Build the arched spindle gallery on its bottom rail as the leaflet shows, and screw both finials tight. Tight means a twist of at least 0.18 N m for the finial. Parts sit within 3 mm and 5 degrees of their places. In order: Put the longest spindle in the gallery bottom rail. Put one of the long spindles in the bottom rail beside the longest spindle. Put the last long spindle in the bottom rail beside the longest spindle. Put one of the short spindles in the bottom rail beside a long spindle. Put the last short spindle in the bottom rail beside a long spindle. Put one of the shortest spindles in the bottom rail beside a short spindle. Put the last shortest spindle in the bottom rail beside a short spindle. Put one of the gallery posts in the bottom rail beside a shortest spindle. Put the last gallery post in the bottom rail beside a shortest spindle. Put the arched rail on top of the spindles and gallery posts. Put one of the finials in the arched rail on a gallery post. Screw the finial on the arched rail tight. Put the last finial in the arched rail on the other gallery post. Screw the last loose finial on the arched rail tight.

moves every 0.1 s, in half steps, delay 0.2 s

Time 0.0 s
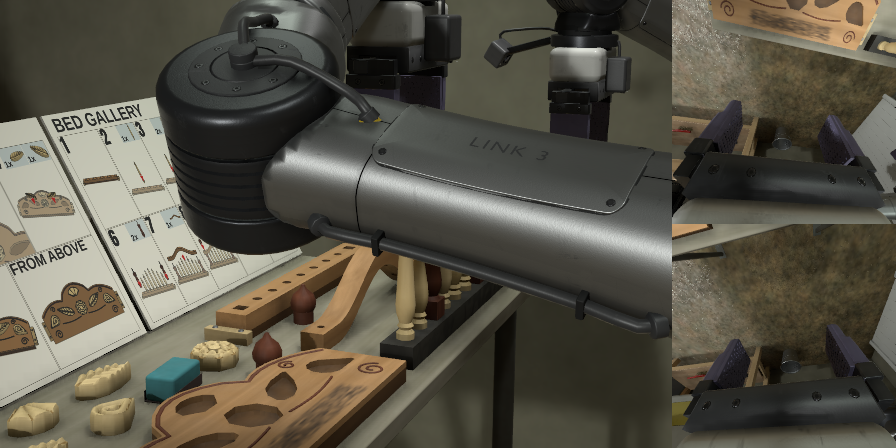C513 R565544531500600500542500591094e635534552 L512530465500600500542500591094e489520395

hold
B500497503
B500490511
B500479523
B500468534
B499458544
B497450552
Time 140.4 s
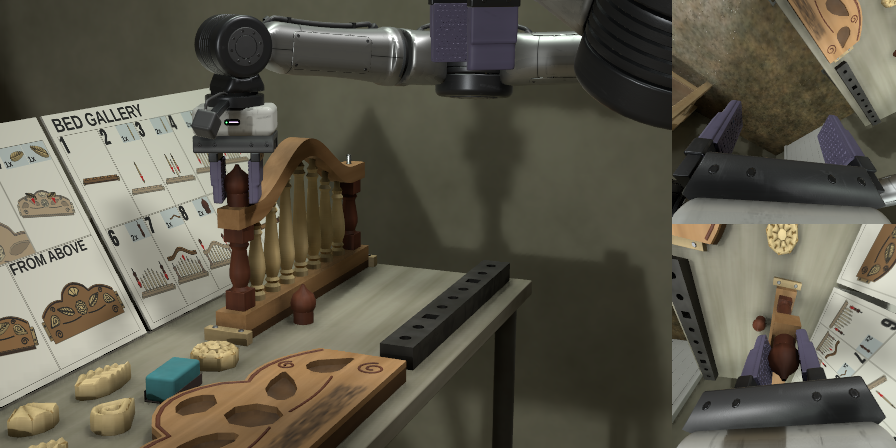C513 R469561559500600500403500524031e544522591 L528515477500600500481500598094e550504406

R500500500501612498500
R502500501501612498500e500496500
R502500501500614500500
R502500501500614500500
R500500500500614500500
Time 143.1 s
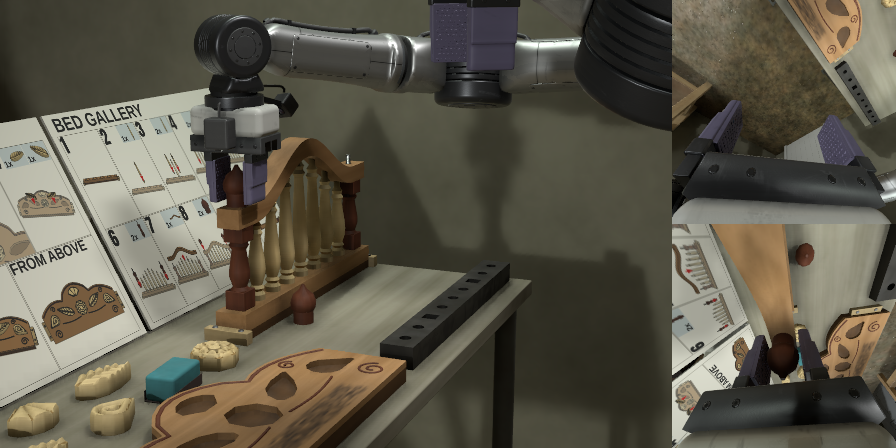C513 R469561559500600500592500460044e543525590 L528516477500600500481500598094e550505406

R500460500
R509442500500494500500
R524440496503482499500
R539456492505472498500e513476519
R548478488505466498500
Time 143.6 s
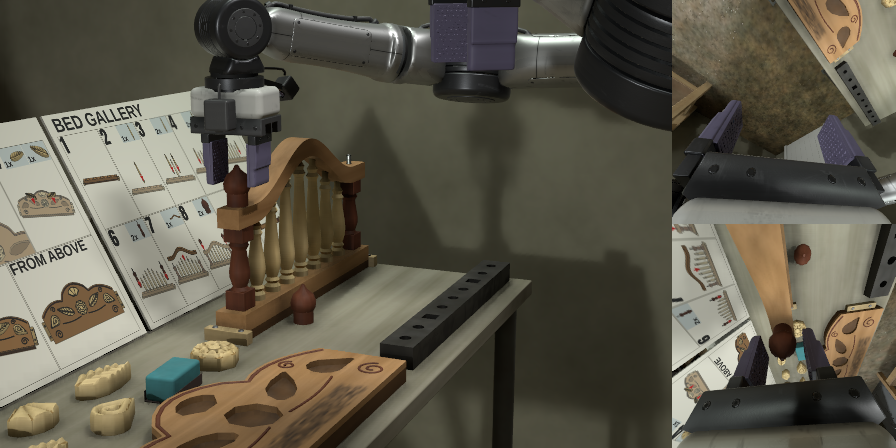C513 R470553559500600500593500463044e544521591 L528515477500600500481500598094e550505406

R550492488505464498500
R552498489505462498500
R553496488507462499500
R552496489507462499500
R547500489507462499500
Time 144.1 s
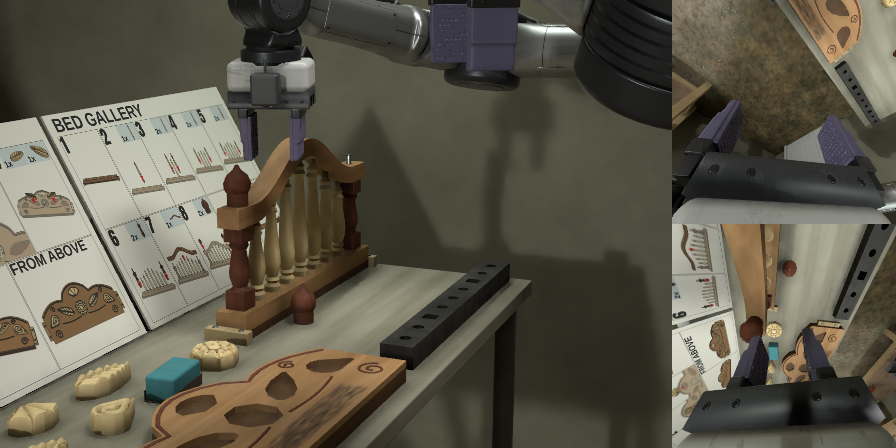C513 R483548555500600506600500494044e550519598 L528516477500600500481500598094e550504406

R543504494506462501500
R537510498506462501512
R530516501506462501500
R524522505506464501500
R517530510508464502500
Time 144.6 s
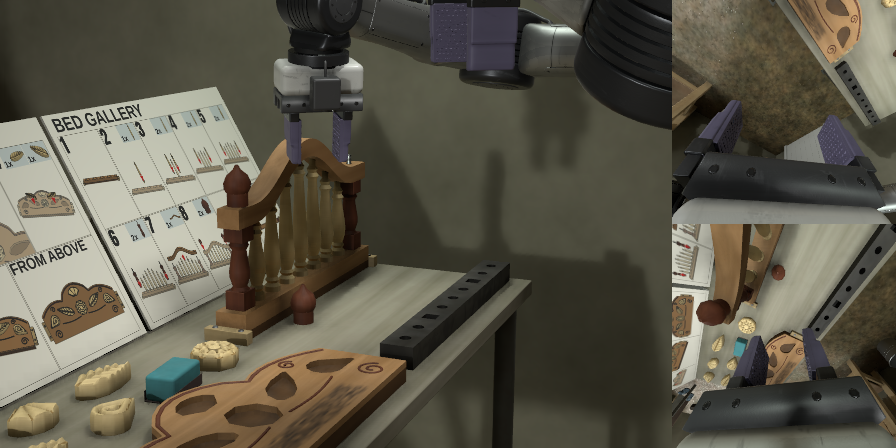C513 R495549554496599512595501530044e555520604 L528516477500600500481500598094e550504406

R510536516507462503500
R504542520506462505500
R499548521506464505500
R495552524506464505500
R492554525506462505500e523502518
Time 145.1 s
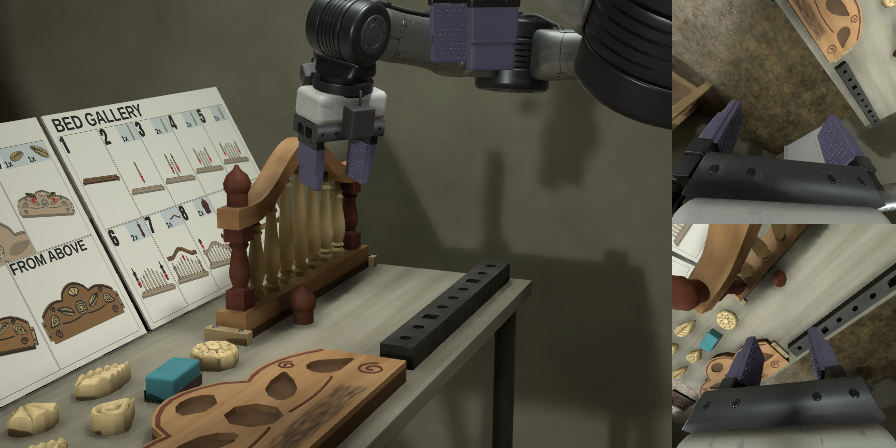C513 R498558557487598516580500560056e561523608 L528516477500600500481500598094e550504406

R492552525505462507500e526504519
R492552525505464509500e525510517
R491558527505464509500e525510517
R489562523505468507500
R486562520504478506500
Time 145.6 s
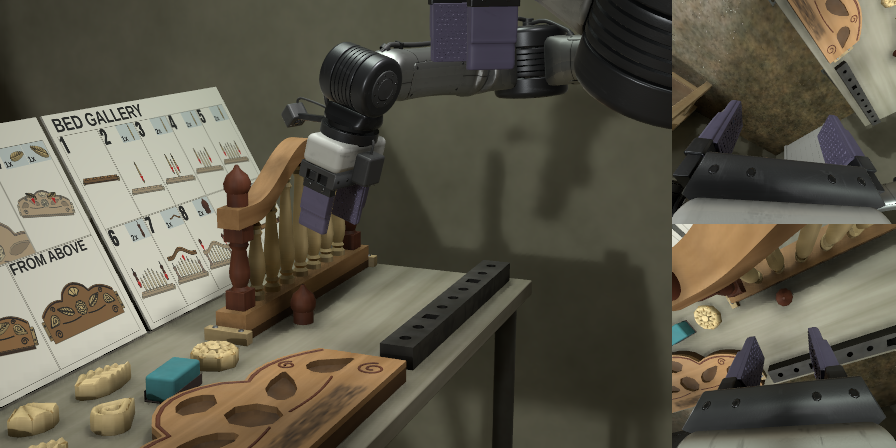C513 R496573564476596515554500584056e567525613 L528515477500600500481500598094e550504406

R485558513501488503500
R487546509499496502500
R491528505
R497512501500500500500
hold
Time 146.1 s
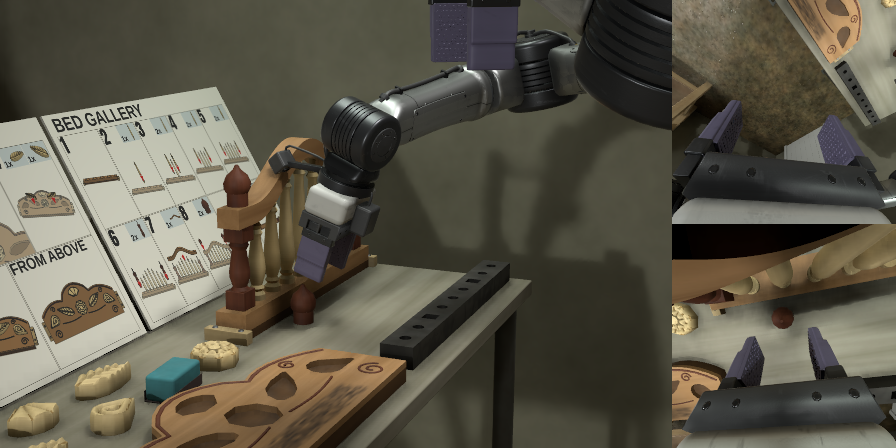C513 R492587568471595513542500591056e568529613 L528515477500600500481500598094e550504406

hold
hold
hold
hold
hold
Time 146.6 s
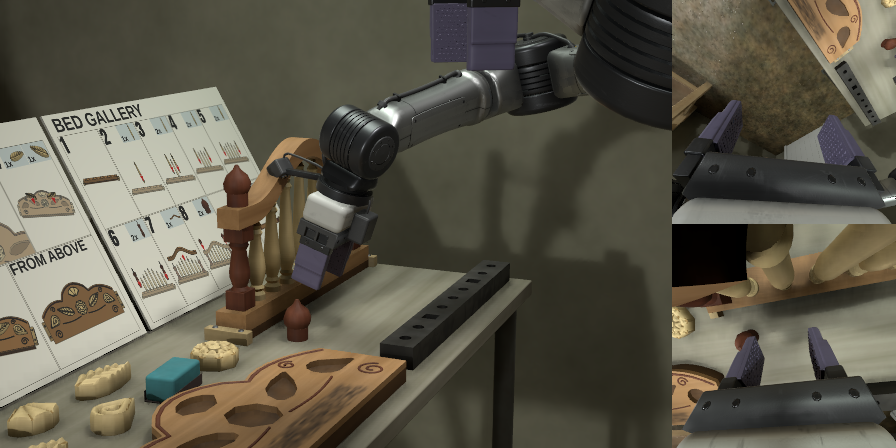C513 R492588568471595513541500591056e568529613 L528516477500600500481500598094e550504406

hold
R499500497
R498500477
R496498454
R494498439
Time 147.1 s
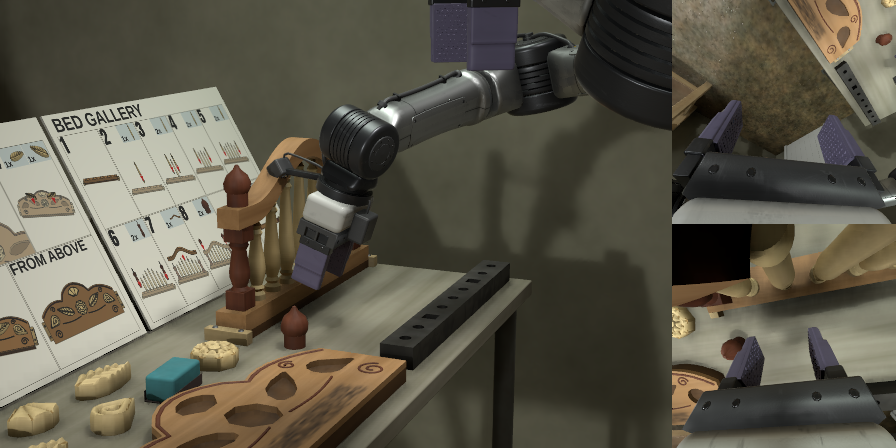C513 R492588566471595513542500591056e567529612 L528516477500600500481500598094e550504406

R495496437
R496498447
R498498462
R499500479
hold
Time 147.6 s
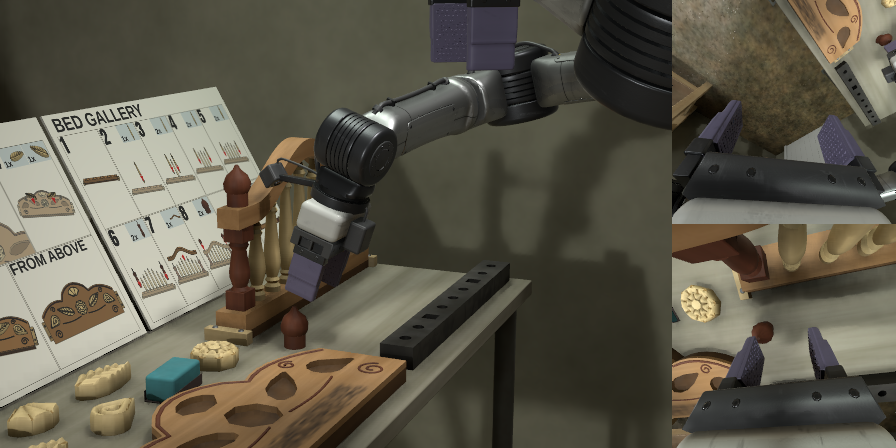C513 R491587552471595513542500591056e559532606 L528516477500600500481500598094e550504406

hold
hold
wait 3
R496510489
R493520479
R491526473
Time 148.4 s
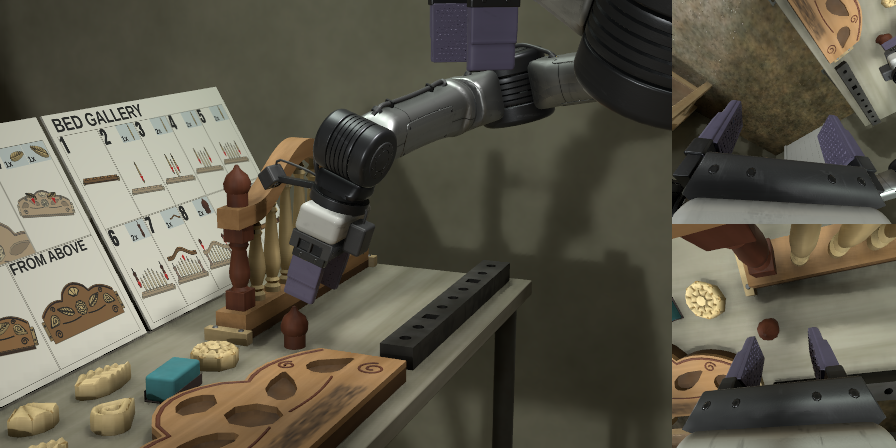C513 R491587551471595513542500591056e558533605 L528516477500600500481500598094e550504406

R489526477
R487534489e484510481
R487542500e491512487
R489538504e495512491
R493528501
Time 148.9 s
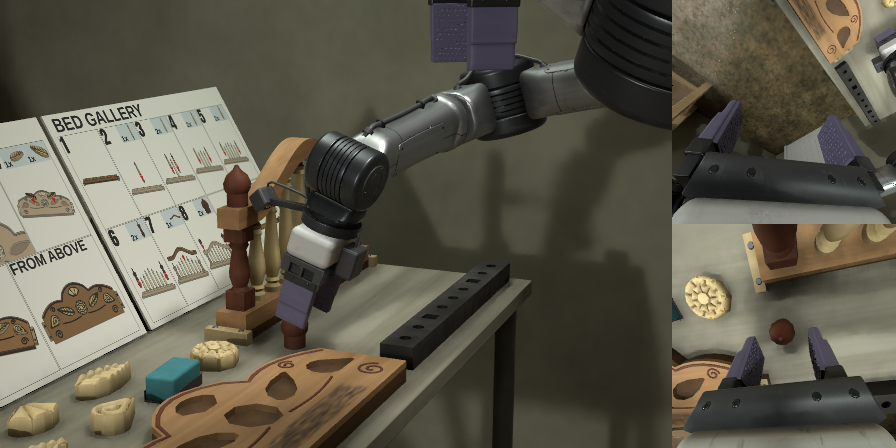C513 R488595546471595513542500591056e554536600 L528515477500600500481500598094e550504406

R495514502
hold
hold
R502500501500500500460
R500500500500500500460
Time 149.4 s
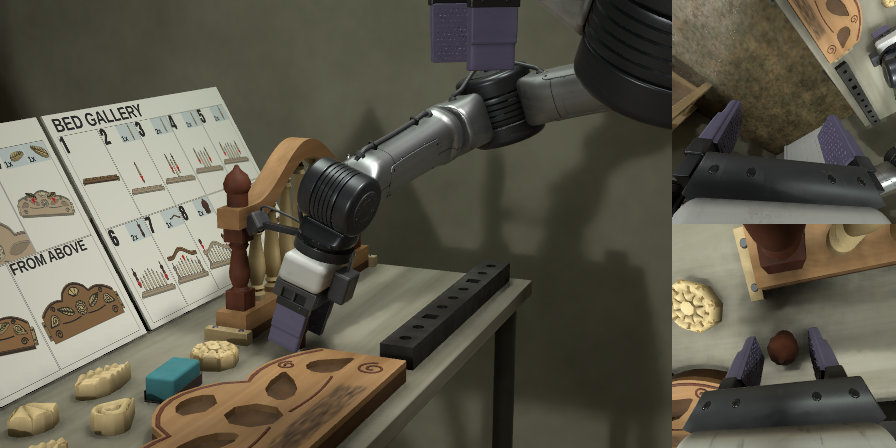C513 R486600547471595513542500591056e554538599 L528516477500600500481500598094e550504406

R500500500500500500460
hold
hold
R500500500500500500460
R500500500500500500463
hold
